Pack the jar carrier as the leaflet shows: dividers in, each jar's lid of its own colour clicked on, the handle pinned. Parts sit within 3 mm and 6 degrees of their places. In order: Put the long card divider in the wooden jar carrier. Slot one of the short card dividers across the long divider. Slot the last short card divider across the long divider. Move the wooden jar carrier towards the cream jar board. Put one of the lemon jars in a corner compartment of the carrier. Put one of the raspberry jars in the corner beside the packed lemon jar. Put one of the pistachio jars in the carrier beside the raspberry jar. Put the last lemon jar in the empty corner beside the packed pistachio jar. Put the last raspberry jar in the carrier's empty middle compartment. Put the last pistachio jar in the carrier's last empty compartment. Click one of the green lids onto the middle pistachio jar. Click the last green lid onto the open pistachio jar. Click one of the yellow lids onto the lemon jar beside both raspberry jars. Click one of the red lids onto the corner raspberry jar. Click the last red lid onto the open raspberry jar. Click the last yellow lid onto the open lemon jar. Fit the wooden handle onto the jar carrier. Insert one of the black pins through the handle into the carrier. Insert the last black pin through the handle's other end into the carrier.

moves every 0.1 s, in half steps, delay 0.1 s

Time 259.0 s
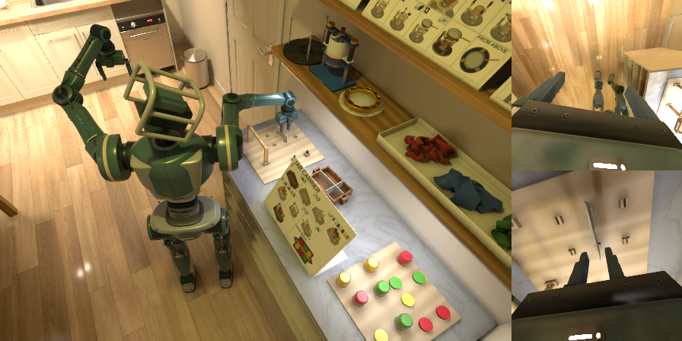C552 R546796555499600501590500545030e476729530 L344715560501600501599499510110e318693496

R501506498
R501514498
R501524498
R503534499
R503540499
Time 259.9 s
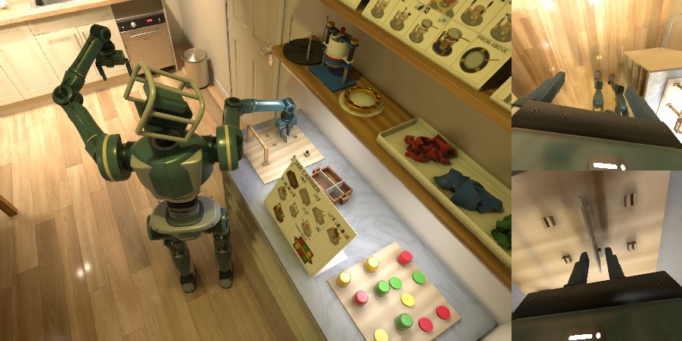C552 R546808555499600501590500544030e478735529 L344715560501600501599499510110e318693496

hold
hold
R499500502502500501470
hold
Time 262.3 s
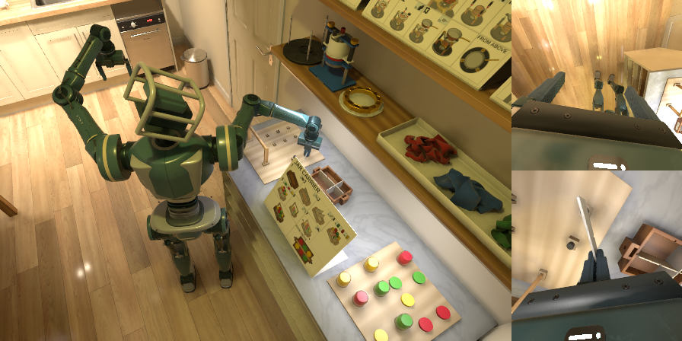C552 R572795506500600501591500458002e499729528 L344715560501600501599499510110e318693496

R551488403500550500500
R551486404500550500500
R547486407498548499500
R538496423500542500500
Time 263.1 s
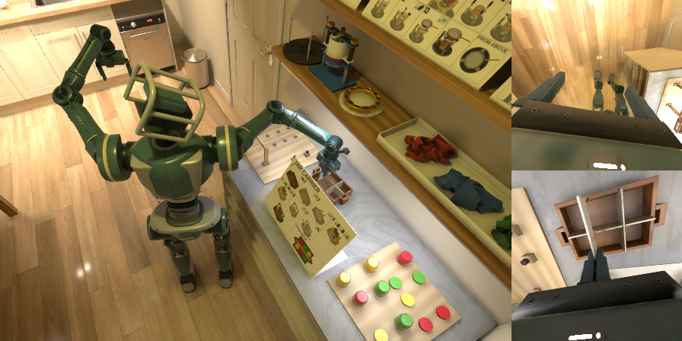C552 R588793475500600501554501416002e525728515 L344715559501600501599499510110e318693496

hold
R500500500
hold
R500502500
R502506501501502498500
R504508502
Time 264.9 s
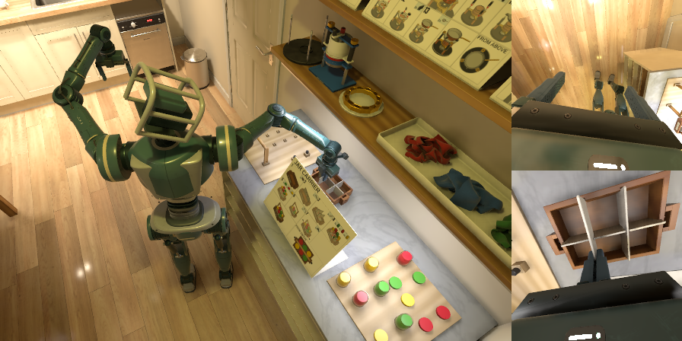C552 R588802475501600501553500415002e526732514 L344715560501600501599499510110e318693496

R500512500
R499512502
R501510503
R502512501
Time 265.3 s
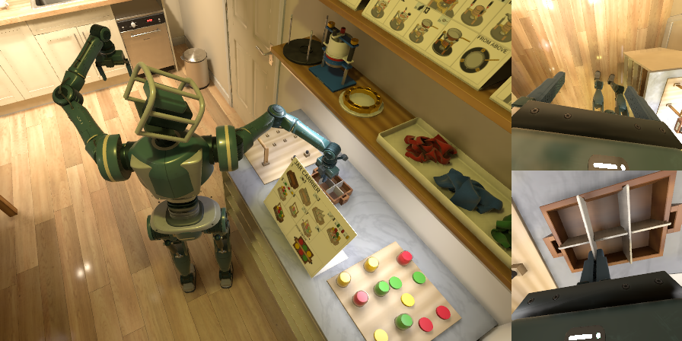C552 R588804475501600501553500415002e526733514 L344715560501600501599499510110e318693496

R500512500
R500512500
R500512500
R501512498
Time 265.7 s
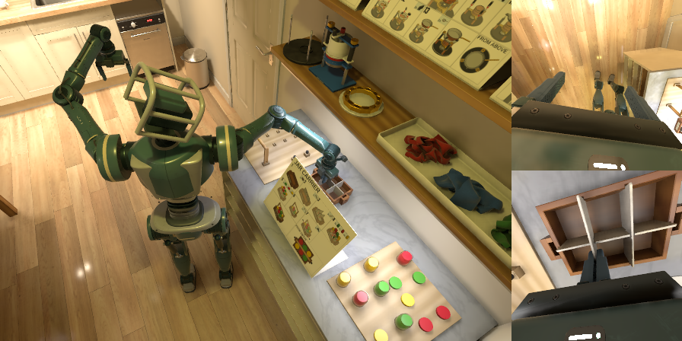C552 R589806475501600501553500415002e526733513 L344715560501600501599499510110e318693496

R501512498
R500512500
hold
hold
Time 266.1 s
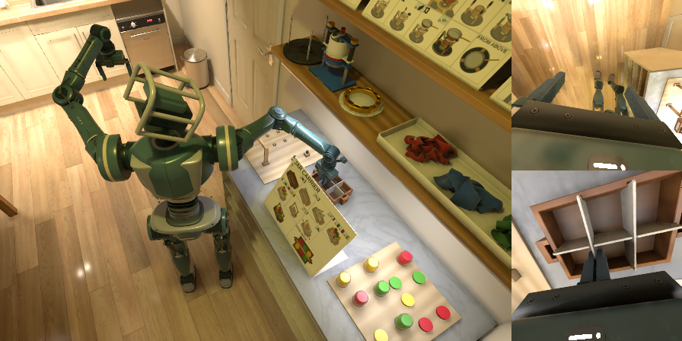C552 R589809475501600501553500415002e526735513 L344715560501600501599499510110e318693496

R500502500500500500514
hold
hold
hold
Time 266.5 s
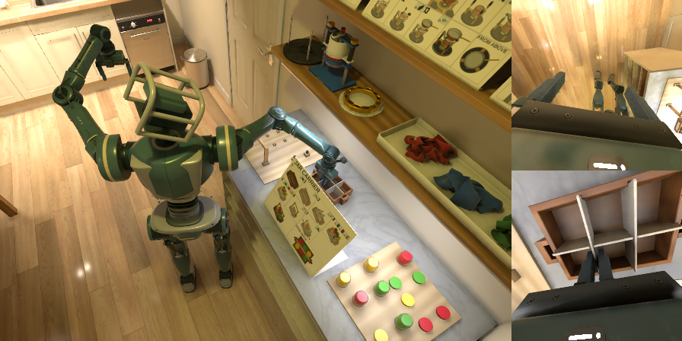C552 R589809475501600501553500415016e526735513 L344715560501600501599499510110e318693496

hold
hold
R500488500
R500476500500500500524
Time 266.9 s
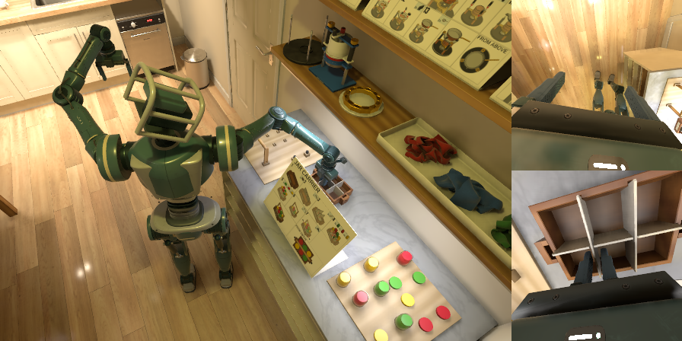C552 R589809475501600501553500415016e526735513 L344715560501600501599499510110e318693496

R501464498500506500500
R499458497500514500500
R499464493500528500500
R498476490500542500500
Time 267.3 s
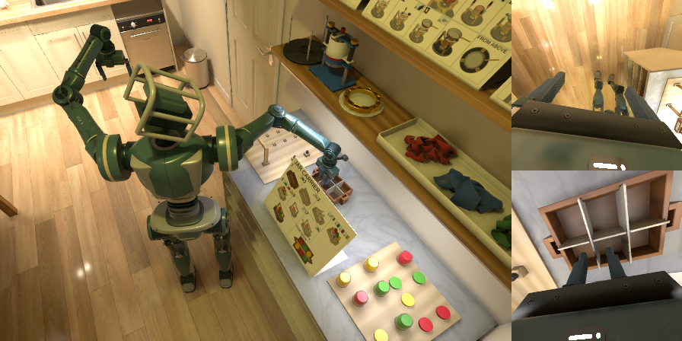C552 R589801474502600501547500412040e526731514 L344715560501600501599499510110e318693496

R499486488502550501500
R497490488502554501500
R495492487499556502500
R495494487499556502500
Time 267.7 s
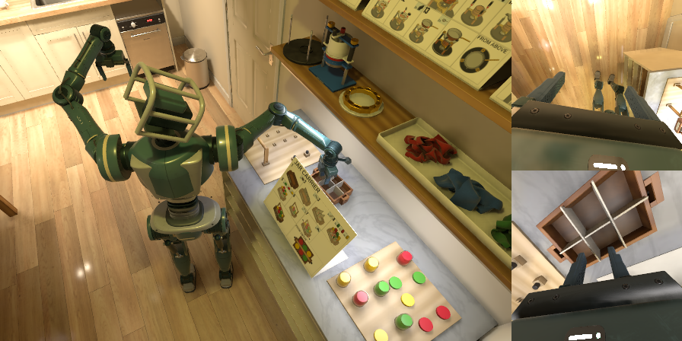C552 R588799472502600501517501401040e527729513 L344715560501600501599499510110e318693496

R497496488500556500500
R498496486500556500500
R497496488500554500500
R497496488500554500500
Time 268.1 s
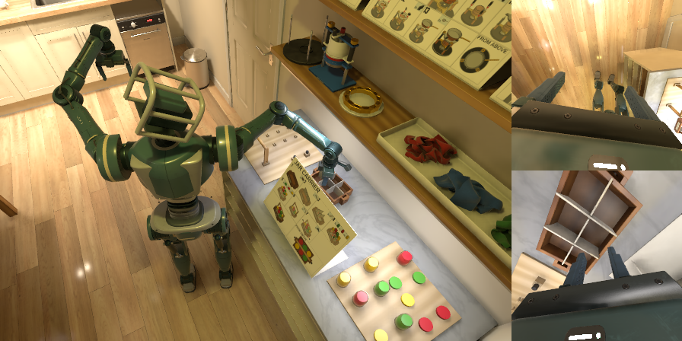C552 R587797469501600500471501404040e528727513 L344715560501600501599499510110e318693496

R494496489499556502500e503500497
R495496487499556502500e503500497
R495496487500554500500e503498497
R497498488500552500500e503496497
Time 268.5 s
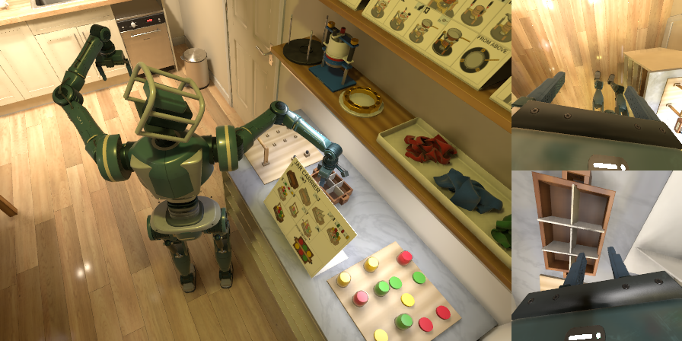C552 R586797466501600500436500423040e529726512 L344715560501600501599499510110e318693496

R498504490500544500500e503498497
R497512492500534500500e503500497
R497516497502520501500e504506495
R497514501e501506498
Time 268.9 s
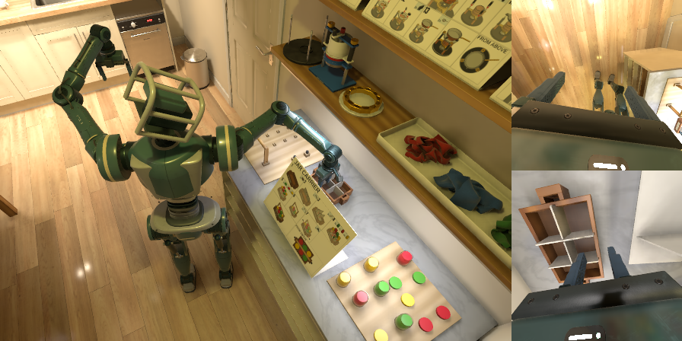C552 R586798464501600500416500446040e530727511 L344715560501600501599499510110e318693496

R499510502500502500500e500502500
hold
hold
hold
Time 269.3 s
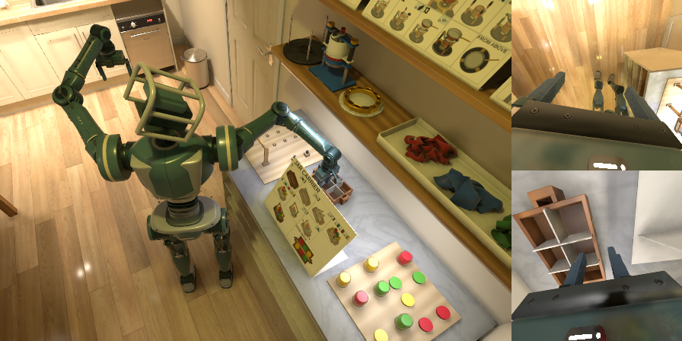C552 R585800464501600500415501447040e530727511 L344715560501600501599499510110e318693496

R500506500
R502514501
R503526499
R503534499
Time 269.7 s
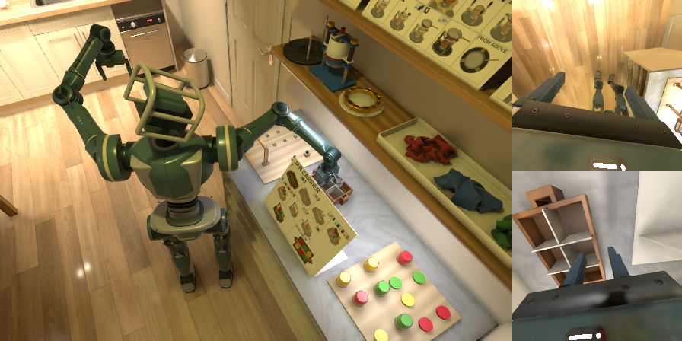C552 R586802464501600500415500447040e530728511 L344715560501600501599499510110e318693496

R503540499
R502542501
R500534500
R498524499498498499500
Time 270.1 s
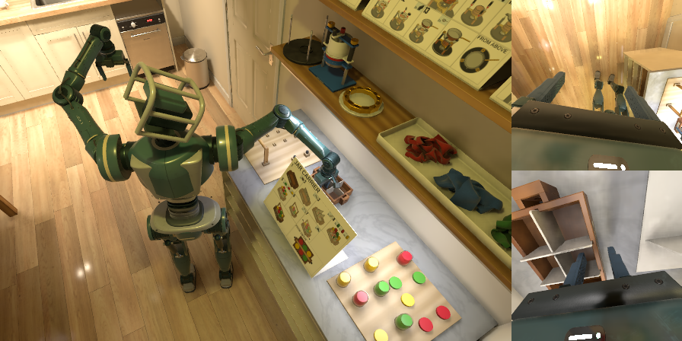C552 R586810464501600500415500447040e531730509 L344715560501600501599499510110e318693496

R498512499
hold
hold
R500500500500500500460
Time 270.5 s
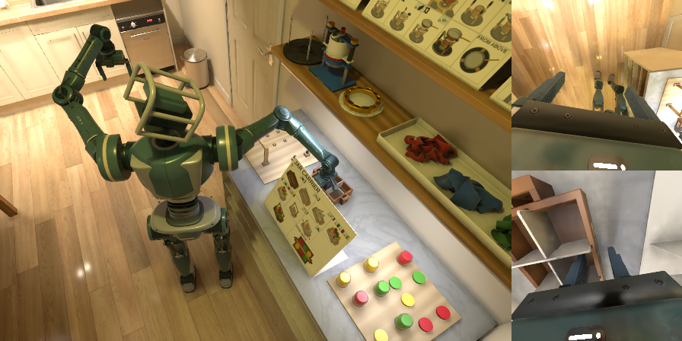C552 R586812464501600499415500447040e531731509 L344715560501600501599499510110e318693496

hold
hold
hold
hold
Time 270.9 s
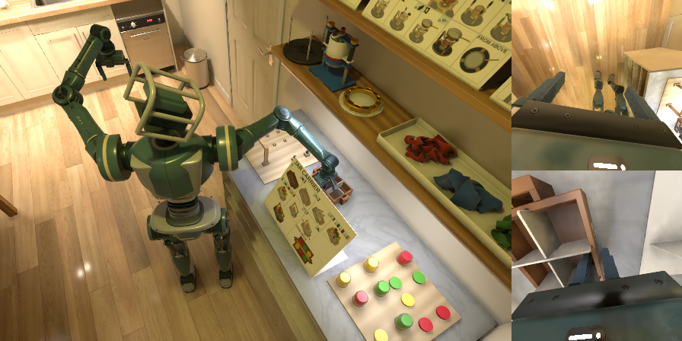C552 R586812464501600499415500447016e531731509 L344715560501600501599499510110e318693496

hold
R500498500
R501490498
R503482495
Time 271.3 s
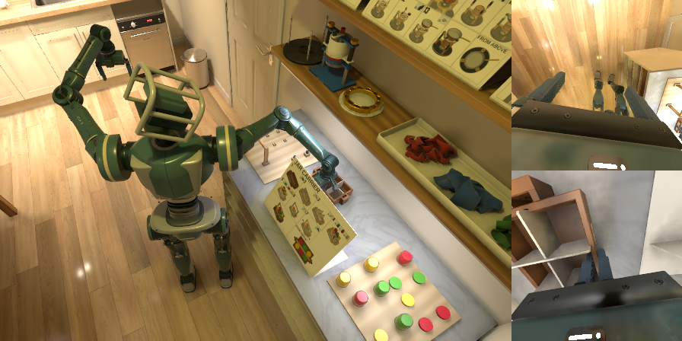C552 R586812464500600499415500447008e531731509 L344715560501600501599499510110e318693496

R509472480500502500500
R518466462500504500500
R530472439501504498500
R539484419501506498500
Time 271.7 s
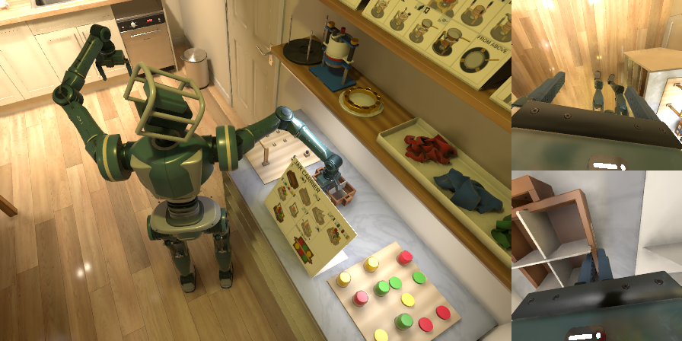C552 R589806456500600499414499448008e536730505 L344715560501600501599499510110e318693496

R543496406501506498500
R547500403501506498500
R549500404502506496500
R548498405502506496500
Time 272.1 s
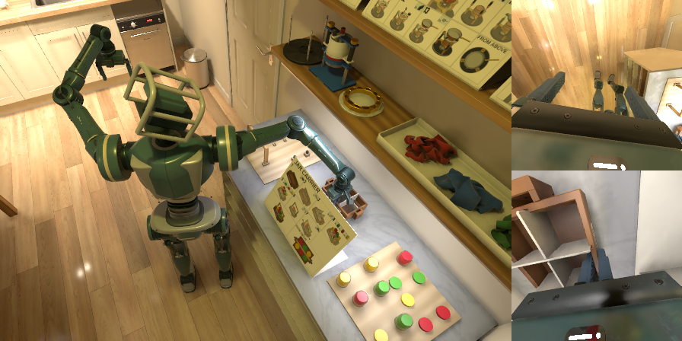C552 R598806439499600499413499451008e545729492 L344715560501600501599499510110e318693496

R544498408501506498500
R541502415501506498500
R531510437
R521518459
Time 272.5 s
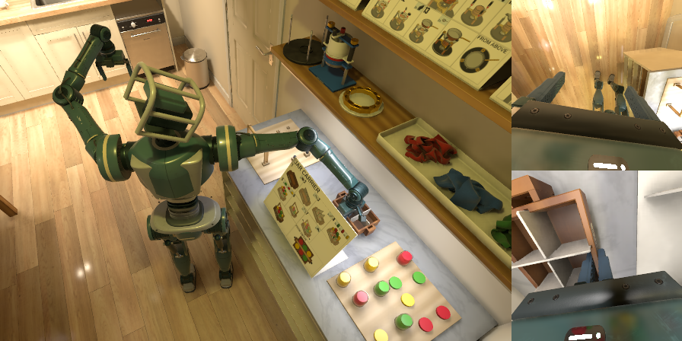C552 R607807420499600500411499455008e555726471 L344715559501600501599499510110e318693496

R510524483
R504522495
R499516502
R499508502
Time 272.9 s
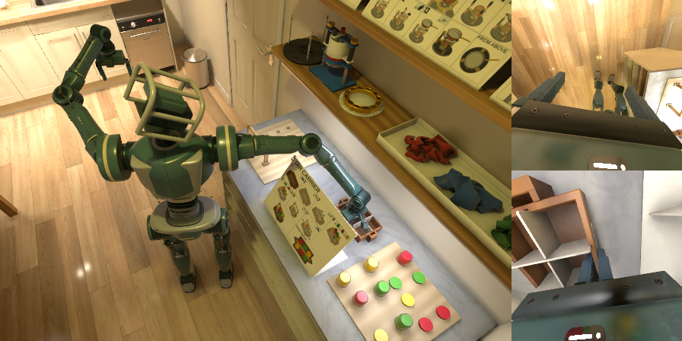C552 R609812417500600500411500455008e556723460 L344715560501600501599499510110e318693496

hold
hold
R499504502500500500518
hold
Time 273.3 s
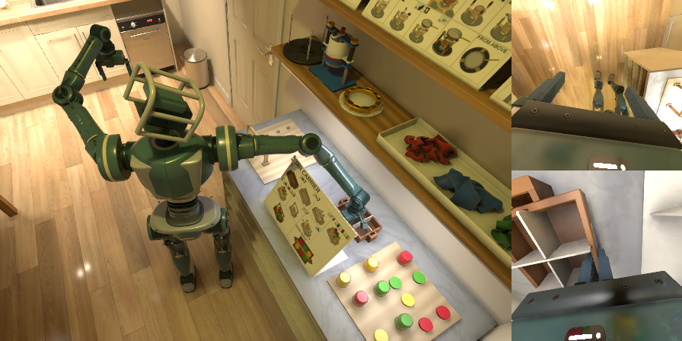C552 R608812417501600499410500455009e557723459 L344715560501600501599499510110e318693496

R500502500
hold
hold
hold
R500488500
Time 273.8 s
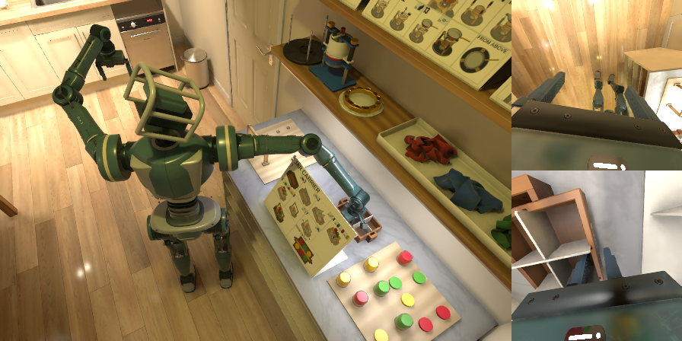C552 R608813417501600499410500455026e557723459 L344715560501600501599499510110e318693496

R500472500
R500448500
R499428497e497498531 Le500500500
R501418498
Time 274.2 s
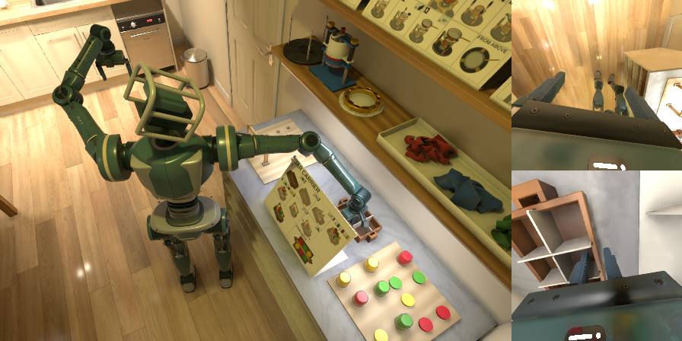C552 R608805416501600499411500455026e556724465 L344715560501600501599499510110e318693496

R500422500
R500440500
R500462500
R500482500
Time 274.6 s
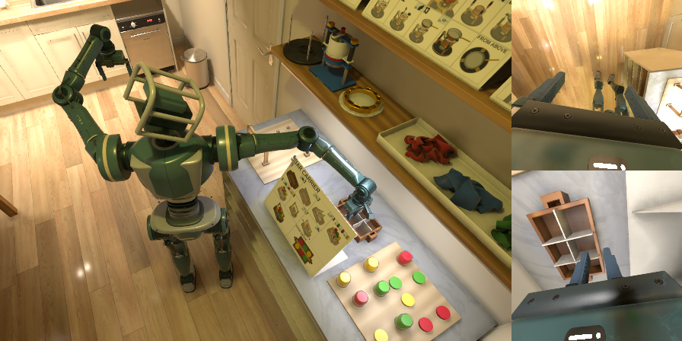C552 R608790417501600499410500455026e555723469 L344715560501600501599499510110e318693496

hold
hold
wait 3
R498502504
R494508517501500503500
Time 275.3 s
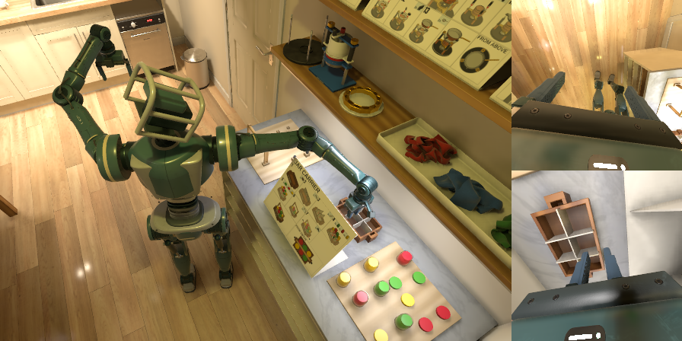C552 R608789416501600499410500455026e555723469 L344715560501600501599499510110e318693496

R490516535500500504500
R487518553497500505500e488498545
R483516569497500505500e486486555
R483506580e480476563
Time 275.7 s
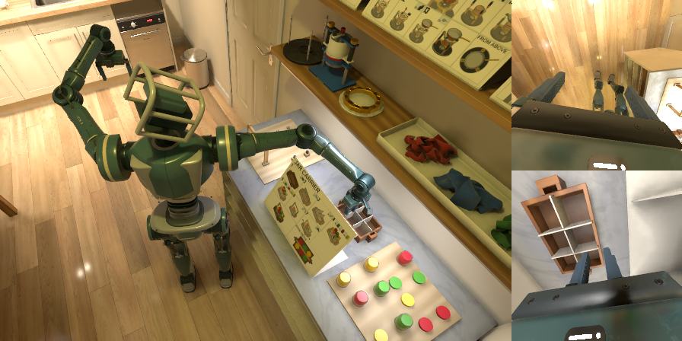C552 R606792425498600499411497455026e553723478 L344715559501600501599499510110e318693496

R484494583e476470566
R487482582e472462560 Le499496497
R488474574501500498500e472454551
R491468562502500496500e474456541
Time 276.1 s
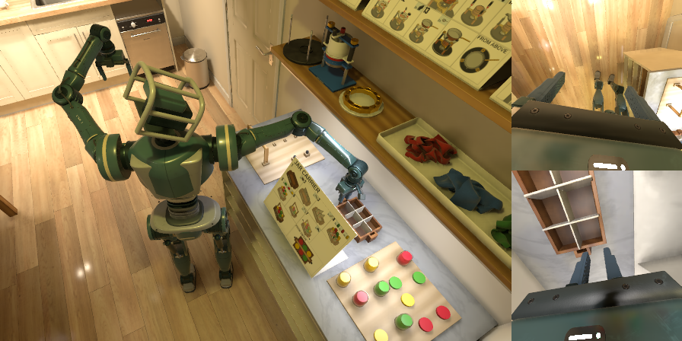C552 R603790442497600498411497455026e547715490 L344715560501600501599499510110e318693496

R493468548500500496500e476458533
R497476531502500496500e485470519
R498488514e492484507
R500496504
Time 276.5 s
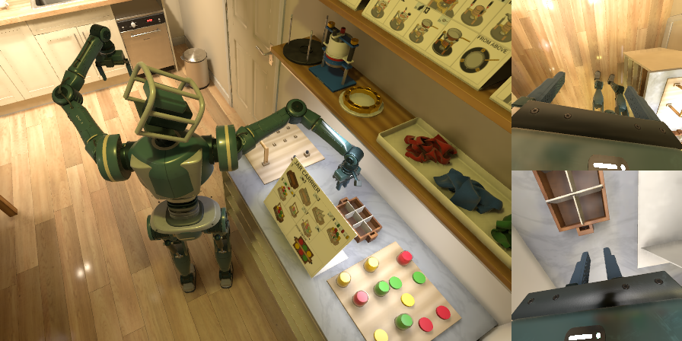C552 R602784451500600499410500456026e544708495 L344715560501600501599499510110e318692496

R500500500500500500500
R500500500
hold
B499500500
B494499501
